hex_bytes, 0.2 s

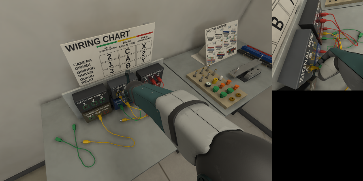R -83 536 434, -76 54 37, 65 69 31, 2, tips 15 36 123, 16 60 125, 7 45 63. Base. Head 53 49. Camera 698, 0 75 66, 100 0 0

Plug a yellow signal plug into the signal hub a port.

800800800800800800F2B7F275E82A7E68AB828800800800800800800800800
